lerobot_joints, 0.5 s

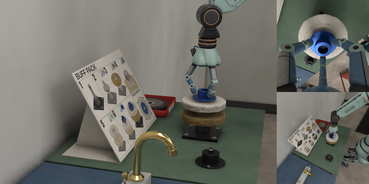R joints -30 12 113 -5 48 -167, 366 210 161, 1 0 -100, -94 -33 -1, 54, tips 0 -35 146, 30 17 147, -30 18 147. Torso joints 284. Base. Camera -141 1644 580, 45 -85 -27, -88 -47 1
{"j1.pos": -29.8, "j2.pos": 12.3, "j3.pos": 112.7, "j4.pos": -5.0, "j5.pos": 48.4, "j6.pos": -166.5, "grip.pos": 38, "thumb_x.pos": 0.0, "thumb_y.pos": -34.9, "thumb_z.pos": 146.2, "index_x.pos": 29.9, "index_y.pos": 17.5, "index_z.pos": 146.6, "middle_x.pos": -30.3, "middle_y.pos": 17.6, "middle_z.pos": 146.6, "t1.pos": 283.6, "forward.pos": 0.0, "left.pos": 0.0, "turn_left.pos": 0.0}

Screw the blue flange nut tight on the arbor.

{"j1.pos": -29.8, "j2.pos": 12.2, "j3.pos": 112.7, "j4.pos": -5.2, "j5.pos": 48.5, "j6.pos": -139.4, "grip.pos": 16, "thumb_x.pos": 0.0, "thumb_y.pos": -11.0, "thumb_z.pos": 138.8, "index_x.pos": 1.0, "index_y.pos": 0.8, "index_z.pos": 134.3, "middle_x.pos": -2.0, "middle_y.pos": 1.2, "middle_z.pos": 135.1, "t1.pos": 283.6, "forward.pos": 0.1, "left.pos": 0.0, "turn_left.pos": 0.0}
